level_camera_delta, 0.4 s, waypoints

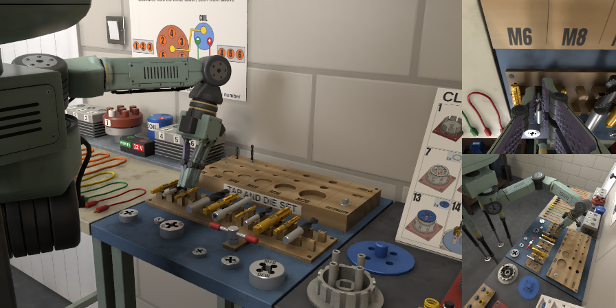R -95 373 995, -22 93 -28, 79 0 -61, 7. Base. Camera 416, 0 30 95, 100 -1 0

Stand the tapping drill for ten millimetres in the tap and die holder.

R504453501524500482493 B500500500
